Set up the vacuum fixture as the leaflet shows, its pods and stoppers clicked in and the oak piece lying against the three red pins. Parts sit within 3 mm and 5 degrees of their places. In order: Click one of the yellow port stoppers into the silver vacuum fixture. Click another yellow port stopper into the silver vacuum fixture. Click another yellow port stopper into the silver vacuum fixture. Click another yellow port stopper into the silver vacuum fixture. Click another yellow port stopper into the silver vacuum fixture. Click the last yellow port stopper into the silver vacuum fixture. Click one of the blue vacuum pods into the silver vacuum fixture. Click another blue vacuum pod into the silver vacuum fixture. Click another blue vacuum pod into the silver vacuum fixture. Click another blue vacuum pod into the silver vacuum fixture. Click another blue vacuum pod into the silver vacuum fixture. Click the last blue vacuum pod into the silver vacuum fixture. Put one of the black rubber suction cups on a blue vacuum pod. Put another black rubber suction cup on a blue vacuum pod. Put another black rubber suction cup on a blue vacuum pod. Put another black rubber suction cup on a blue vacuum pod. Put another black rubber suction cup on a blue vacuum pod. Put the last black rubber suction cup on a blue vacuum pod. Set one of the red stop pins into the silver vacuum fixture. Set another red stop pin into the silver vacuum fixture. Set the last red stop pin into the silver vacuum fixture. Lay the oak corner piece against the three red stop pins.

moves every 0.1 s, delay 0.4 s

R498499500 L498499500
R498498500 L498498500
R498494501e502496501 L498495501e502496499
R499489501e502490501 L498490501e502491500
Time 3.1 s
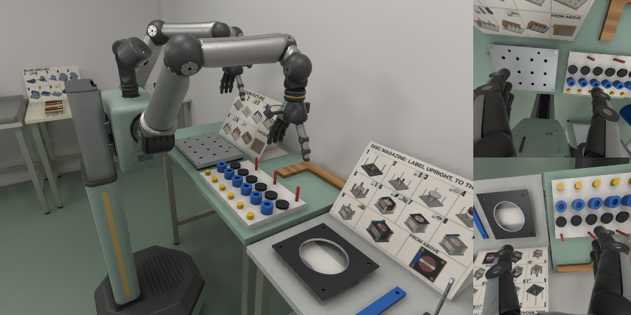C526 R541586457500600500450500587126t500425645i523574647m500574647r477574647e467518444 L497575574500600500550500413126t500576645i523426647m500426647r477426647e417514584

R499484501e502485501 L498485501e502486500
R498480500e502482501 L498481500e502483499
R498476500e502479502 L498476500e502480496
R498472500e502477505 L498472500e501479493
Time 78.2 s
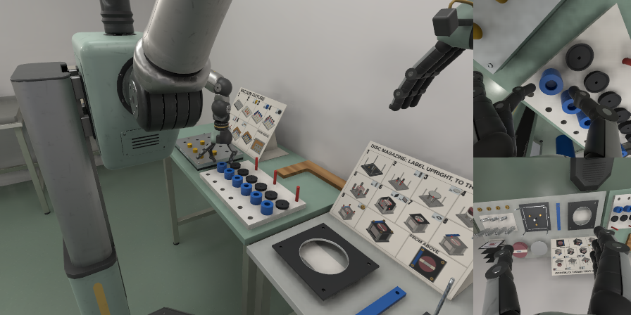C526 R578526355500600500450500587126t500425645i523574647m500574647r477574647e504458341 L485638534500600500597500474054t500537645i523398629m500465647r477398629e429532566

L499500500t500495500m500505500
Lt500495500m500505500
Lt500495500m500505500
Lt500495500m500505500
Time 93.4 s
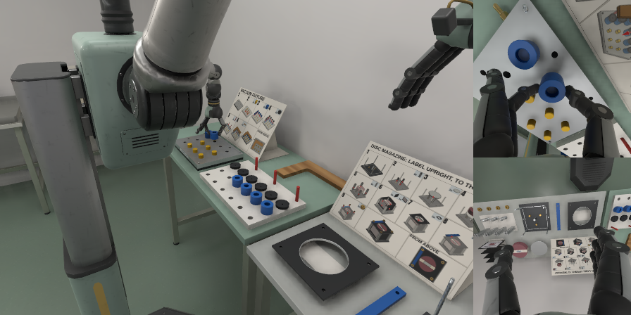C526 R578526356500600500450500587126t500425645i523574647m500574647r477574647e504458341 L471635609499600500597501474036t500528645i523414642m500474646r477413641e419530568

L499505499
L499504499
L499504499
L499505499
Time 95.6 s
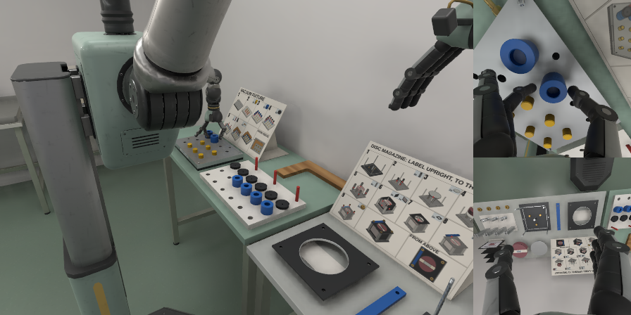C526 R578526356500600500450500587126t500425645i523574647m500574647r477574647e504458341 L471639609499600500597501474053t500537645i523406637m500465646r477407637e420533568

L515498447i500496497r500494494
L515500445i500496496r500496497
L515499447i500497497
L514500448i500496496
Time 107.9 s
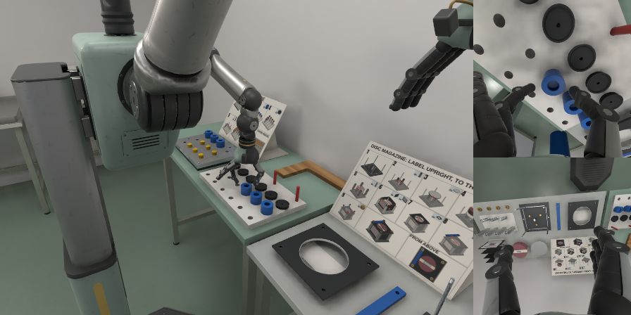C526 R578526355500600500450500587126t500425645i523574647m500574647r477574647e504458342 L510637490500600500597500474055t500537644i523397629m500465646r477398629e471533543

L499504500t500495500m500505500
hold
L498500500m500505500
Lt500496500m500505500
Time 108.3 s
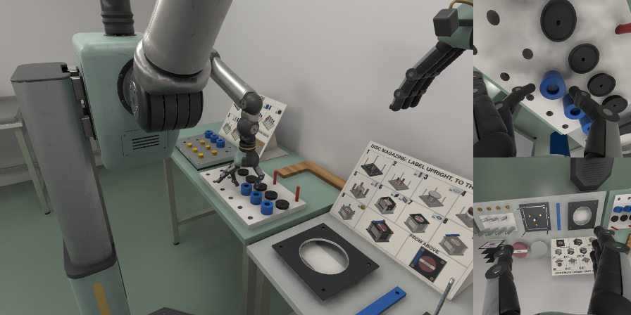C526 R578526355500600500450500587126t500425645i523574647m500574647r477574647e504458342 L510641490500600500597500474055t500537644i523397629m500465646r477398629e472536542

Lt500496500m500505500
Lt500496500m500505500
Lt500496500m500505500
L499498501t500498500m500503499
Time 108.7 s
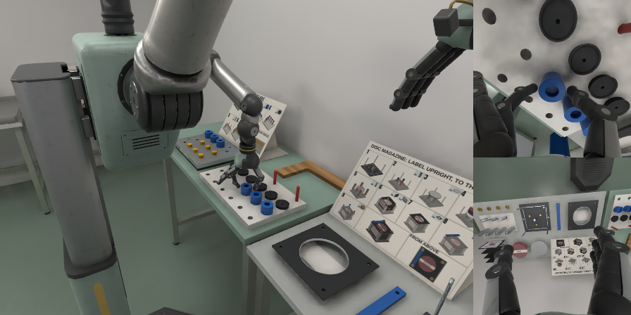C526 R578526355500600500450500587126t500425645i523574647m500574647r477574647e504458342 L510642490500600500597500474047t500533645i523397629m500469646r477398629e472537542

L499493500t500493499i500504503m500512497r500503503
L498486501t500487497i500506505m500520494r500505505
L497478505t500485496i500506505m500522493r500506505
L496475513t500484495i500506505m500523492r500506505
L492481529t500484495i500506505r500506505
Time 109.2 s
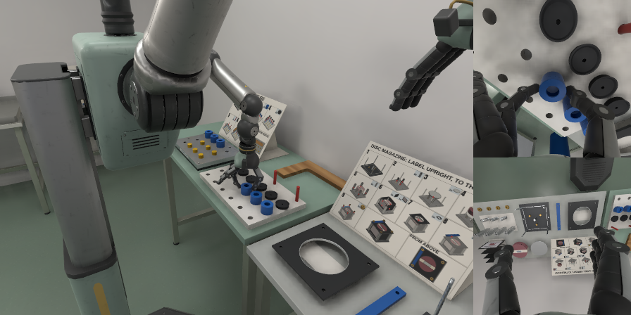C526 R578526355500600500450500587126t500425645i523574647m500574647r477574647e504458342 L510642490500600500597500474039t500530645i523398629m500473647r477398629e472537542

L488491544i500507505r500507505
L486497552i500507504r500507505e466492526
L486499553i500506504e466492523
L487499551i500506504r500505503
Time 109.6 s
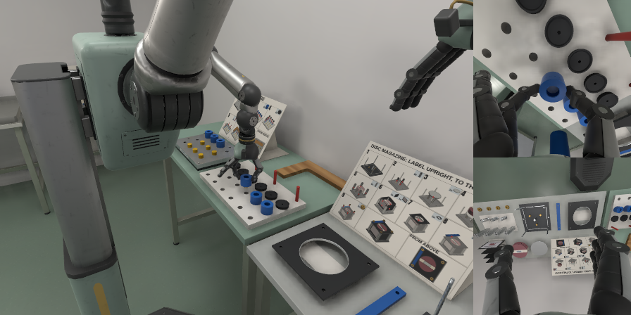C526 R578526355500600500450500587126t500425645i523574647m500574647r477574647e504458342 L509633494500600500597500474036t500529645i523405635m500475646r477404635e469532545

L487499551i500507504r500503502
L486500552i500503502r500503501
L486500552
L486500553i500501500r500502501
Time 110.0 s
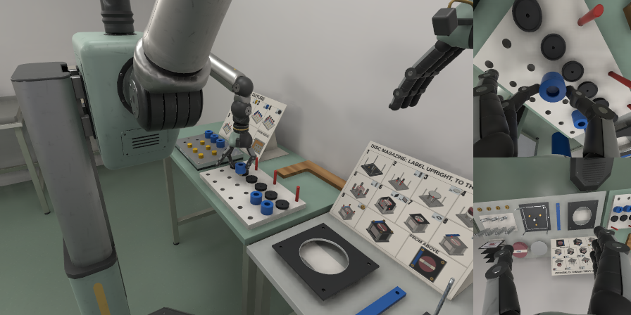C526 R578526356500600500450500587126t500425645i523574647m500574647r477574647e504458342 L504632516500600500597500474036t500529645i523412640m500475646r477411640e455528556

L486499551i500499499r500505502
L486499552i500500499r500505503e480495505
L486499551i500502501
L488499550i500504502r500504501
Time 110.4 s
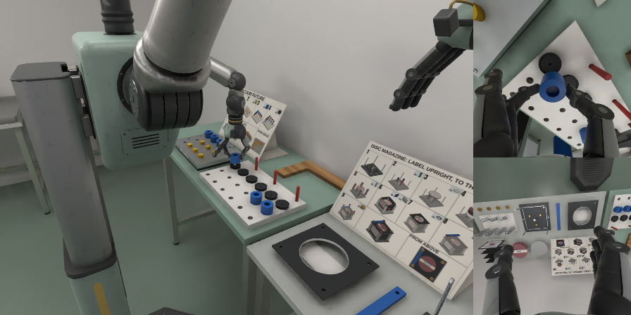C526 R578526355500600500450500587126t500425645i523574647m500574647r477574647e504458341 L499632538500600500597500474036t500529645i523416643m500475646r477415642e440527563

L488500547i500504502r500501500
L490500539r500501500
L491501530
L494504519
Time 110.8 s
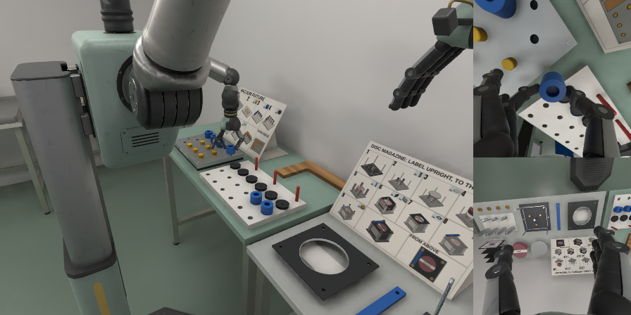C526 R578526355500600500450500587126t500425645i523574647m500574647r477574647e504457341 L494632558500600500597500474036t500529645i523417643m500475646r477419644e429525566

L497506509
L499504503
hold
hold
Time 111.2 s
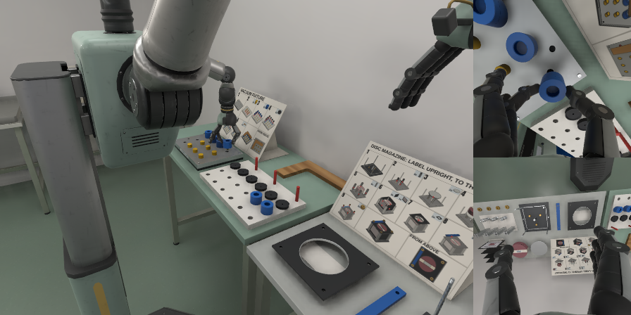C526 R578526356500600500450500587126t500425645i523574647m500574647r477574647e504457341 L489633577500600500597500474036t500529645i523421645m500475646r477421645e425525567

hold
hold
hold
L500498498
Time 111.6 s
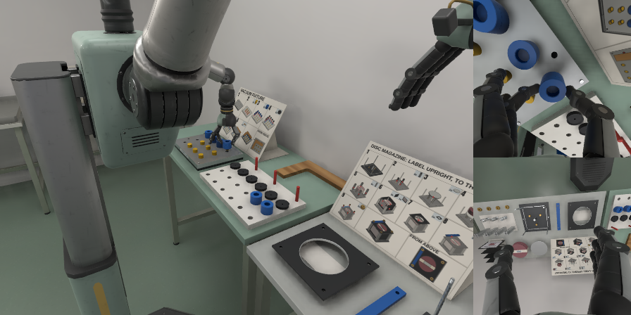C526 R578526355500600500450500587126t500425645i523574647m500574647r477574647e504457341 L489635579500600500597500474036t500529645i523421645m500475646r477421645e425526567

hold
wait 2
L498500500
L497500500
L497501500
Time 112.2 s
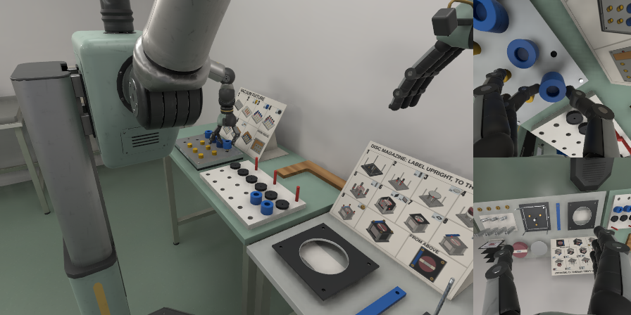C526 R578526355500600500450500587126t500425645i523574647m500574647r477574647e504457341 L489634578500600500597500474036t500529645i523421645m500475646r477421645e425526567

L498503499
L498504499500500501500
L499504500
L499505500
L499505500
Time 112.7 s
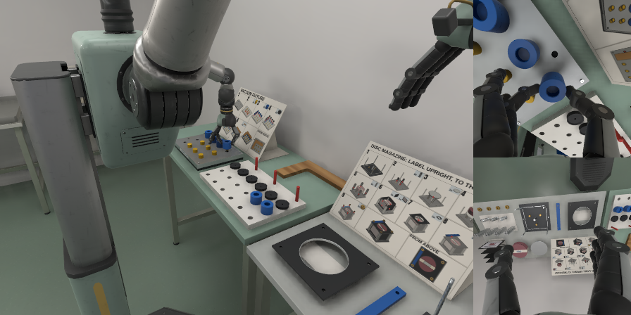C526 R578526355500600500450500587126t500425645i523574647m500574647r477574647e504457341 L489635578500600500597500474036t500529645i523421645m500475646r477421645e425527567

L498504500
L498504499
L499505499
L499505500
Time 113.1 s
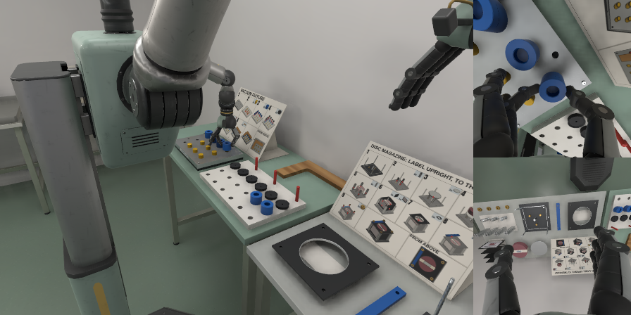C526 R578526355500600500450500587126t500425645i523574647m500574647r477574647e504457341 L489637578499600500597501474036t500529645i523421645m500475646r477421645e426528567

L499505500
L498505500
hold
hold
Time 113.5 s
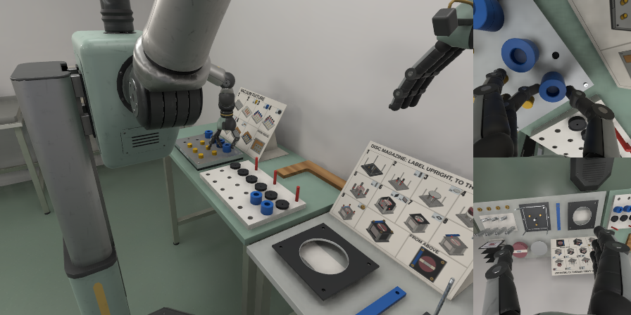C526 R578526355500600500450500587126t500425645i523574647m500574647r477574647e504457341 L489640578499600500597501474036t500529645i523421645m500475646r477421645e427529567

L498503500t500489497i500501500m500518495r500501500
L498501500t500496499m500506499
Lt500501500i500499500m500500501r500499500
Li500499500m500499500r500499500
Lt500501500
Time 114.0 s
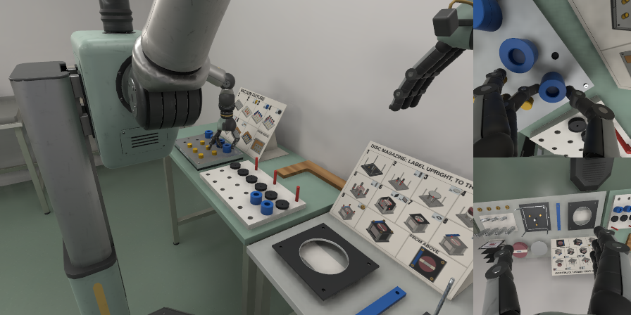C526 R578526355500600500450500587126t500425645i523574647m500574647r477574647e504457341 L489640578499600500597501474036t500529644i523421645m500474646r477421645e427529567

Lm500499500
Lt500503500m500498500
L498499500t500507500i500492496m500492500r500492496
L499493499t500509500i500486492m500492500r500486492
L500485497i500483489m500494500r500482489
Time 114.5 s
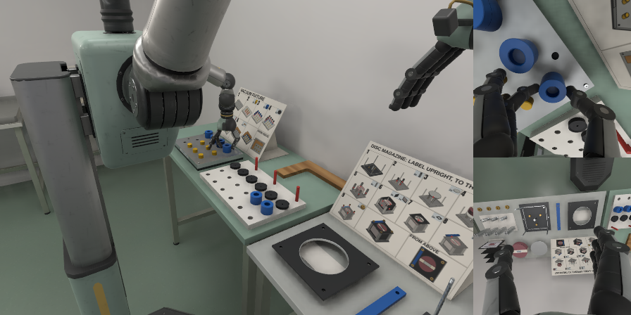C526 R578526355500600500450500587126t500425645i523574647m500574647r477574647e504457341 L489640578499600500597501474040t500530644i523421645m500472646r477421645e427529567

L503480487t500502500i500486490m500498500r500487491
L507480475i500490492r500490492
L511486462i500494495r500494495e509493498
L513493453e516494497
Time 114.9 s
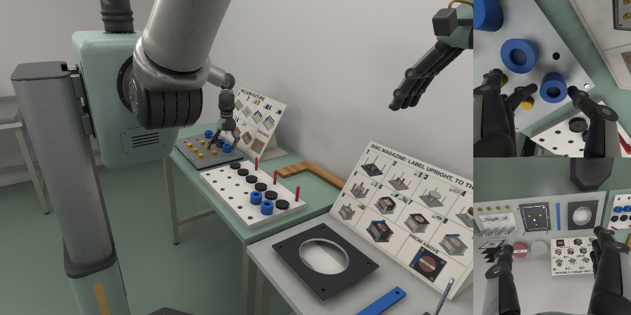C526 R578526355500600500450500587126t500425645i523574647m500574647r477574647e504457341 L489639578499600500597501474051t500536644i523414641m500467646r477414641e427529567

L515498450i500498498r500498498
L516499449
L513500449
L514499448
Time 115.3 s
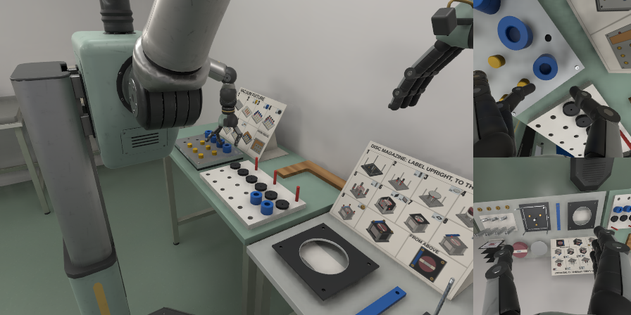C526 R578526355500600500450500587126t500425645i523574647m500574647r477574647e504458342 L492632568499600500597501474056t500538644i523400631m500465646r477400631e427525567

L513499450500500499500
L513498449e530501488
L513499449e534501484
L514499448
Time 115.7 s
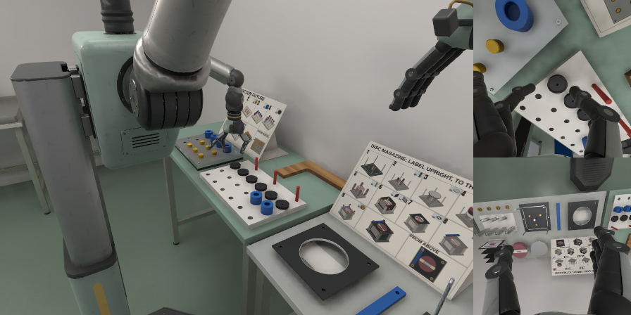C526 R578526355500600500450500587126t500425645i523574647m500574647r477574647e504458341 L498632546499600500597501474055t500538644i523398629m500465646r477398629e436526564

L514499449
L515498449
L515498450
L514499448
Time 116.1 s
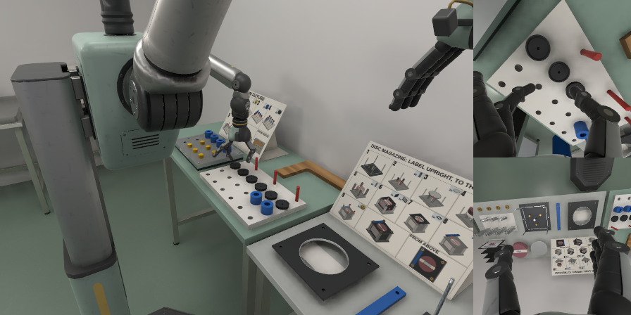C526 R578526355500600500450500587126t500425645i523574647m500574647r477574647e504458342 L505631524500600501597500474055t500538644i523398629m500465646r477398629e450527559

L514501449
L514503452e532505466
L511506459
L508508467
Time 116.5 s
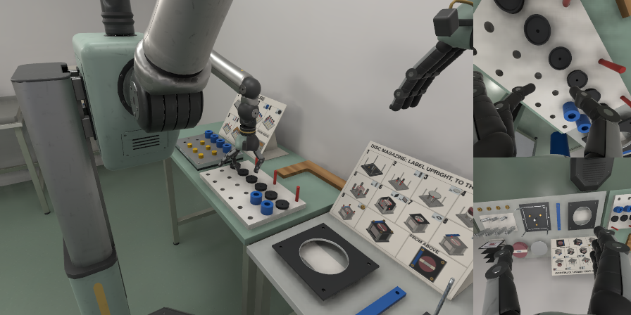C526 R578526355500600500450500587126t500425645i523574647m500574647r477574647e504458342 L512631502500600501597500474055t500538644i523398629m500465646r477398629e465529549

L504510481
L501511492
L499508498
L499502500
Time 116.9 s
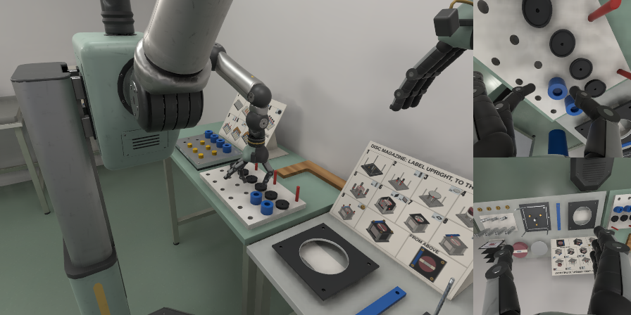C526 R578526355500600500450500587126t500425645i523574647m500574647r477574647e504458342 L518633481499600501597501474055t500538644i523398629m500465646r477398629e479531535

hold
hold
hold
hold
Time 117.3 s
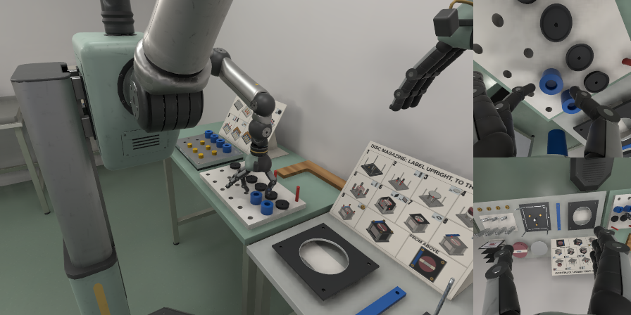C526 R578526355500600500450500587126t500425645i523574647m500574647r477574647e504458342 L519637475500600500597501474055t500538644i523398629m500465646r477398629e482535530

hold
L498500502
hold
hold
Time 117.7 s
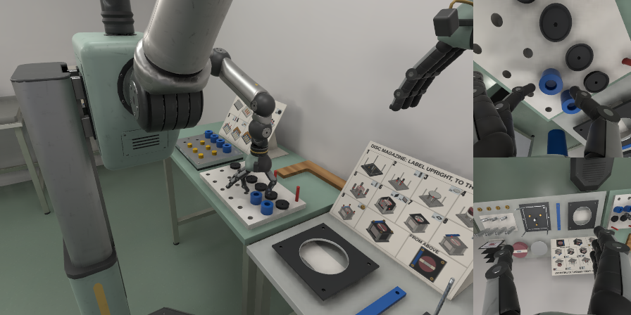C526 R578526355500600500450500587126t500425645i523574647m500574647r477574647e504458342 L519637475500600500597500474055t500538644i523398629m500465646r477398629e482535530

hold
L497505499
L496510499
L497511500
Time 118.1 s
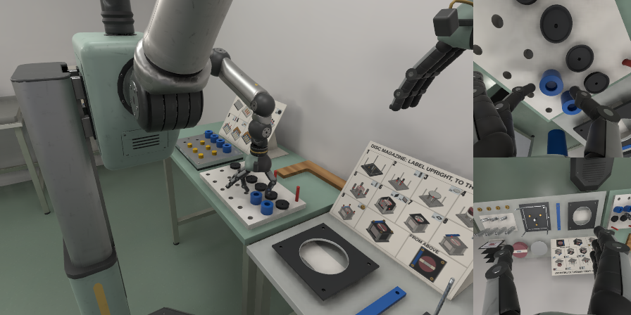C526 R578526355500600500450500587126t500425645i523574647m500574647r477574647e504458342 L519637475500600500597500474055t500538644i523398629m500465646r477398629e482535530

L498508501t500499500m500502500
L498504500t500495500m500505500
L498501500
Lm500505500
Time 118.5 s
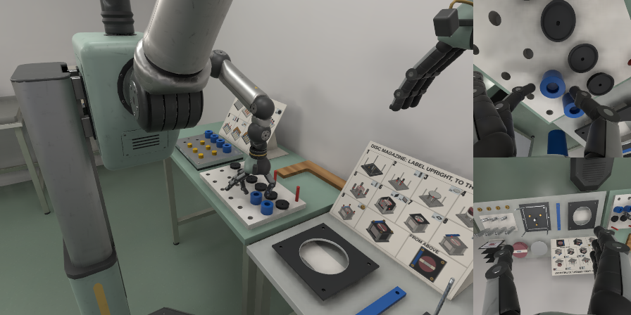C526 R578526355500600500450500587126t500425645i523574647m500574647r477574647e504458342 L519640475500600500597501474055t500538644i523398629m500465646r477398629e482537530

Lt500496500m500505500
Lt500496500m500505500
Lt500496500m500505500
Lt500496500m500505500
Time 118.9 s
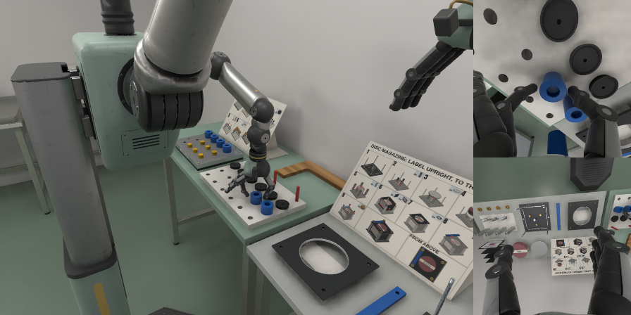C526 R578526355500600500450500587126t500425645i523574647m500574647r477574647e504458342 L518642475500600500597500474048t500535644i523398629m500469646r477398629e482538530

Lt500500501m500501500
L499493501t500495499i500502502m500509497r500502502
L498486501t500489497i500506505m500518494r500505505
L496478505t500484496m500522492r500506505
L493474511i500506505m500521493r500506505
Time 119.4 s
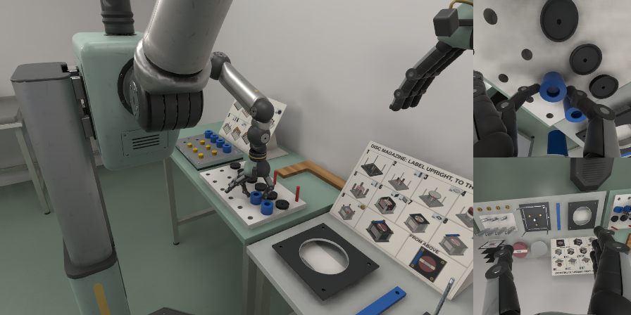C526 R578526355500600500450500587126t500425645i523574647m500574647r477574647e504458342 L518642475500600500597500474040t500531645i523398629m500474647r477398629e482538530

L486480526t500484496i500506505m500522493r500506505
L479489539i500507505r500507505
L475496547t500485496i500507505r500507505
L475498548i500507504e466492533
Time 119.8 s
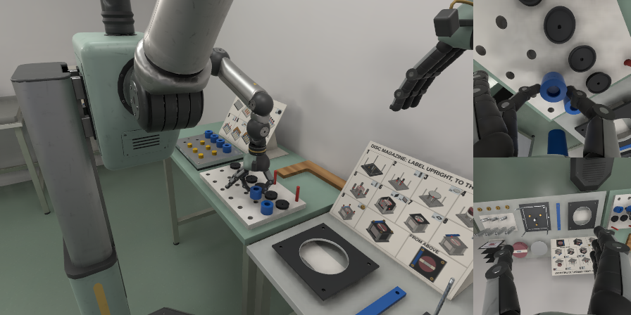C526 R578526355500600500450500587126t500425645i523574647m500574647r477574647e504458342 L518635477500600500597500474037t500530645i523403633m500476646r477403634e481535531

L475498547i500507504r500505503
L475497546
L474497547i500506503r500504502
L474497547r500504502
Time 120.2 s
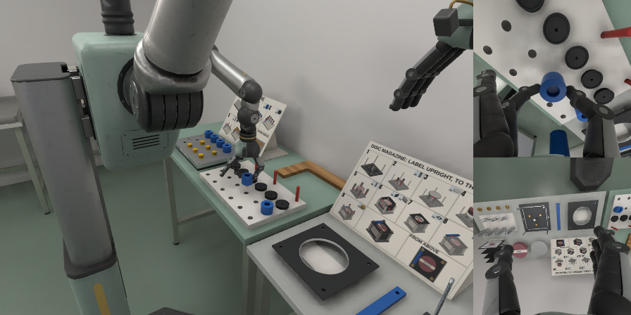C526 R578526355500600500450500587126t500425645i523574647m500574647r477574647e504458342 L509631494500600500597500474036t500530645i523410639m500475646r477410639e470530544

L475497547
L475497547i500504502r500504502e458495516
L475498547e458494514
L476497545e461496510
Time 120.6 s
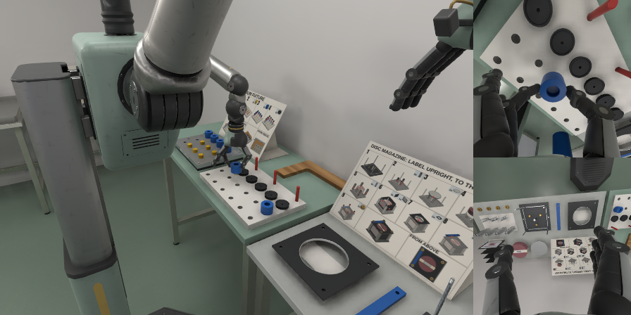C526 R578526355500600500450500587126t500425645i523574647m500574647r477574647e504458342 L498630514500600500597500474036t500530645i523417643m500475646r477415642e452528558

L476497546r500503501e462496508
L476497546
L476497546
L476497547
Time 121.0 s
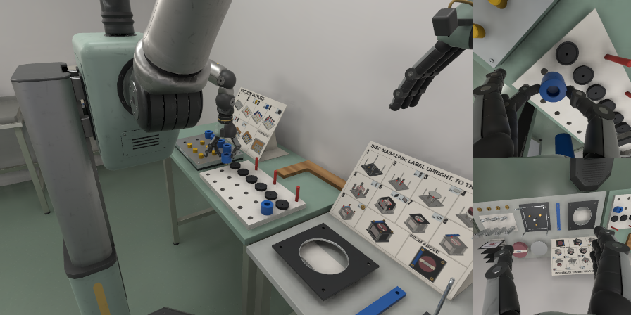C526 R578526355500600500450500587126t500425645i523574647m500574647r477574647e504458342 L488629535500600500597500474036t500530645i523421645m500475646r477419644e432526566

L476497546
L475498546
L474497547
L475497545
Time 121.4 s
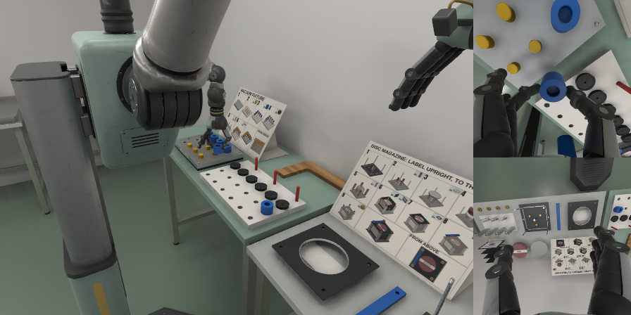C526 R578526355500600500450500587126t500425645i523574647m500574647r477574647e504458341 L478629555500600500597500474036t500530645i523422645m500475646r477422645e415525568

L475497546
L476497545
L476498544
L476500544e499497499
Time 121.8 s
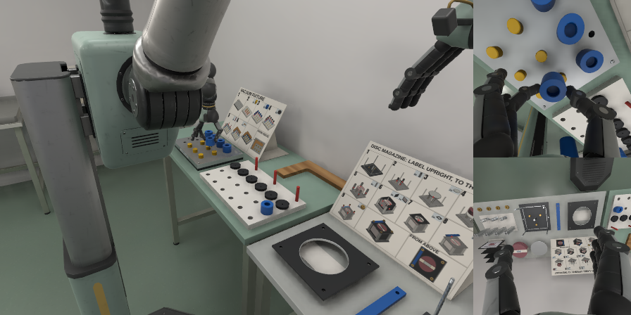C526 R578526356500600500450500587126t500425645i523574647m500574647r477574647e504458341 L469628573500600500597500474036t500530645i523422645m500475646r477422645e402525568

L477502543
L478504542
L481510533501500501500
L487512524
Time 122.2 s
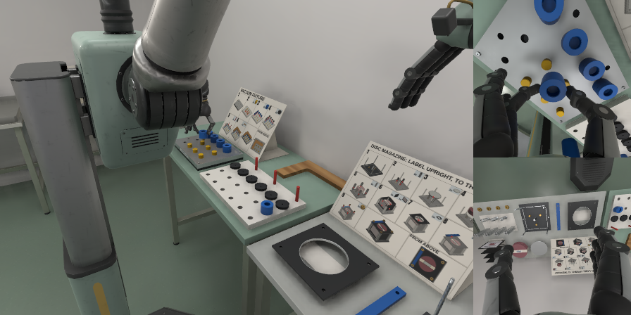C526 R578526356500600500450500587126t500425645i523574647m500574647r477574647e504458341 L458627593500600500597500474036t500530645i523422645m500475646r477422645e396526568

L492512513
L496510505
L498505501
hold
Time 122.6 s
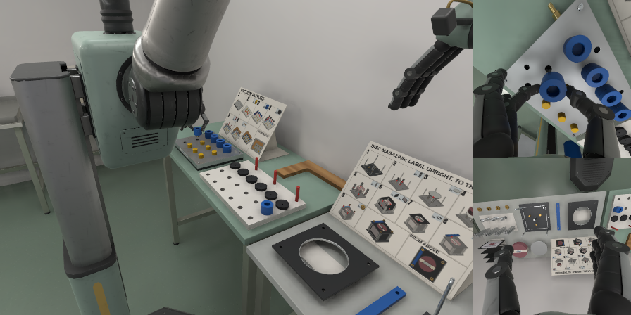C526 R578526356500600500450500587126t500425645i523574647m500574647r477574647e504458341 L449631612499600500597501474036t500530645i523422645m500475646r477422645e398526568

hold
hold
hold
hold
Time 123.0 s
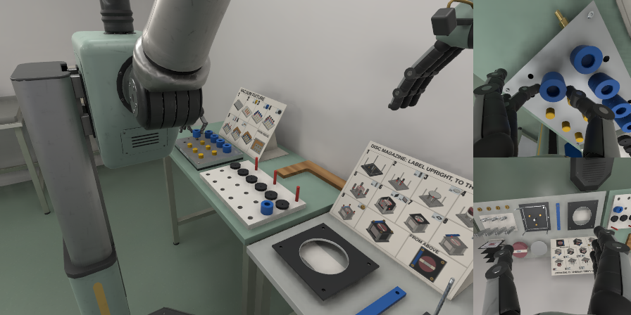C526 R578526356500600500450500587126t500425645i523574647m500574647r477574647e504458341 L447635615499600500597501474036t500530645i523422645m500475646r477422645e401528568

L500499498
L501498497
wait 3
L499500499
L499501499
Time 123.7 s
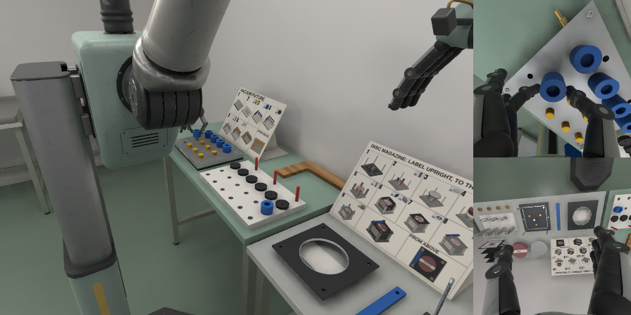C526 R578526356500600500450500587126t500425645i523574647m500574647r477574647e504458341 L447635615499600500597501474036t500530645i523422645m500475646r477422645e401528568

L498502499500500499500
L499503499
L499504499
L500504499
L499504499
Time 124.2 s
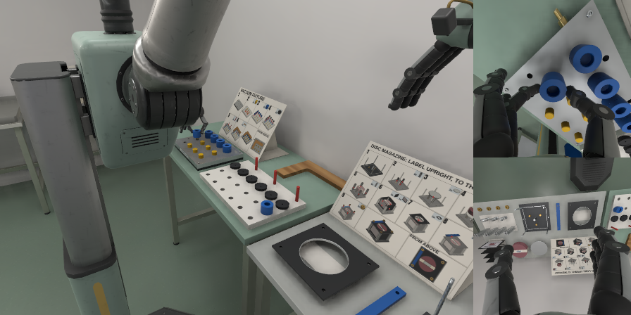C526 R578526356500600500450500587126t500425645i523574647m500574647r477574647e504458341 L447635615499600500597501474036t500530645i523422645m500475646r477422645e401528568

L499504499
L499504499
L499504499
L499504499
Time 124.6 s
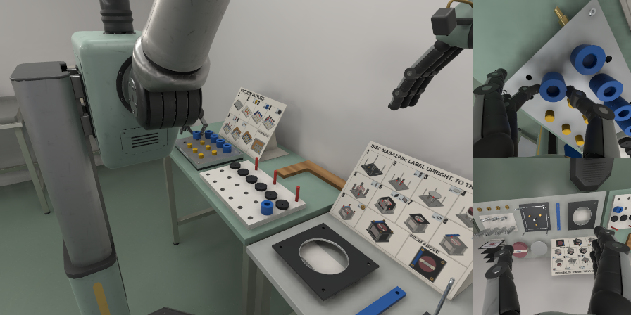C526 R578526356500600500450500587126t500425645i523574647m500574647r477574647e504458341 L447637615500600500597500474036t500530645i523422645m500475646r477422645e401529568

L499505499
L499505499
hold
hold
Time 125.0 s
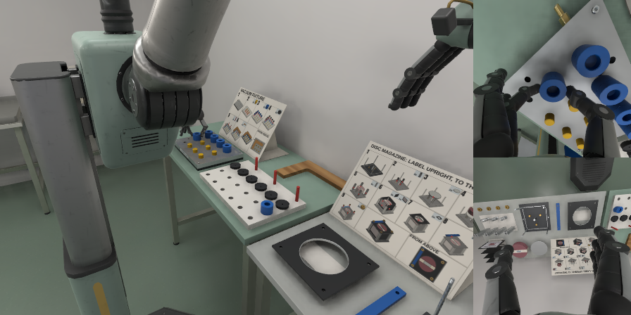C526 R578526356500600500450500587126t500425645i523574647m500574647r477574647e504457341 L447639615500600500597500474036t500530645i523422645m500475646r477422645e402530568

L499503499t500488497m500518495r500501500
L498501499t500496499m500507499
Lt500501500m500500501r500499500
Lm500499500r500499500
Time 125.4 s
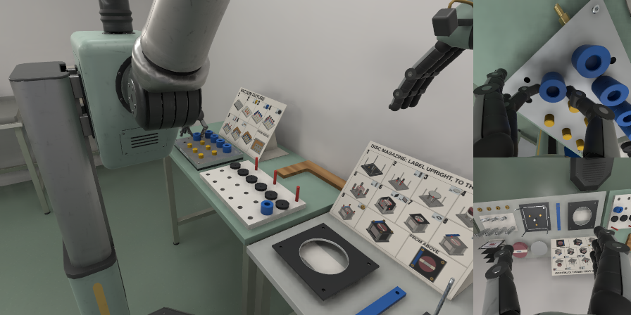C526 R578526355500600500450500587126t500425645i523574647m500574647r477574647e504458341 L447640615500600501597500474036t500529644i523422645m500475646r477422645e402530568

Lt500501500
Lt500501500
Lt500503500m500498500
L499499500t500507500i500493496m500492500r500493497
